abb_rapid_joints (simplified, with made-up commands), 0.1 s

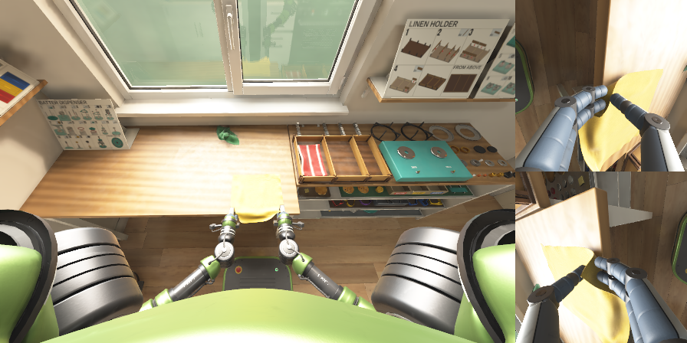R joints -46 -34 110 -82 -45 -85, 368 -116 809, 57 0 -82, -82 1 -57, 10, tips 0 -27 146, 12 0 147, -12 0 147. L joints -47 -35 111 -83 -45 -85, 358 119 810, 57 0 -82, 82 0 57, 5, tips 0 22 146, 12 0 147, -12 0 147. Torso joints 660. Base. Head 0 58. Camera 99 0 1651, 53 0 -85, 0 -100 0
T_ROB_R: MoveAbsJ [-46.1,-33.7,110.1,-82.3,-45.0,-85.4], v10, fine, tool0;
T_ROB_R: g_MoveTo 9.5;
T_ROB_R: Set_thumb [0.0,-26.6,145.5];
T_ROB_R: Set_index [11.5,-0.2,146.8];
T_ROB_R: Set_middle [-11.5,0.2,146.8];
T_ROB_L: MoveAbsJ [-47.3,-35.3,111.1,-82.6,-45.3,-84.8], v10, fine, tool0;
T_ROB_L: g_MoveTo 4.6;
T_ROB_L: Set_thumb [0.0,21.8,145.9];
T_ROB_L: Set_index [11.5,0.0,146.7];
T_ROB_L: Set_middle [-11.5,0.1,146.8];
Set_torso [659.7];
Set_base [0.0,0.0,0.0];
Set_head [-0.1,58.0];

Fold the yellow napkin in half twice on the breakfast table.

T_ROB_R: g_MoveTo 4.9;
T_ROB_R: Set_thumb [0.0,-21.6,145.5];
T_ROB_R: Set_index [11.5,-0.4,146.8];
T_ROB_R: Set_middle [-11.5,0.5,146.7];
T_ROB_L: g_MoveTo 0.0;
T_ROB_L: Set_thumb [0.0,15.8,145.9];
T_ROB_L: Set_index [11.5,0.1,146.8];
T_ROB_L: Set_middle [-11.5,0.3,146.8];
Set_base [0.1,0.0,0.0];
